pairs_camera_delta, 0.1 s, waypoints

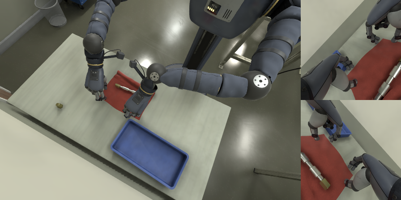R -217 -35 675, -5 41 91, -9 91 -41, 34, tips 15 22 124, 24 71 125, 6 71 125, -10 40 66, -21 39 59. L -75 41 653, -8 39 92, 68 -65 34, 35, tips 15 -22 124, 24 -72 125, 7 -72 125, -10 -40 66, -21 -39 60. Camera 1536, 5 -36 -93

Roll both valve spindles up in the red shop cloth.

R: position x=-1 y=+0 z=+4 rotation rx=+0.0 ry=-0.2 rz=+0.2 grip=+1 thumb thumb_x=+0 thumb_y=+0 thumb_z=+0 index index_x=+0 index_y=+1 index_z=+0 middle middle_x=+0 middle_y=+0 middle_z=+0 ring ring_x=+0 ring_y=+0 ring_z=+0 little little_x=+0 little_y=+0 little_z=+1 | L: position x=+0 y=-1 z=+4 grip=-1 thumb thumb_x=+0 thumb_y=+0 thumb_z=+0 index index_x=+0 index_y=+0 index_z=+0 middle middle_x=+0 middle_y=+0 middle_z=-1 ring ring_x=+0 ring_y=+0 ring_z=-1 little little_x=+0 little_y=+0 little_z=+0
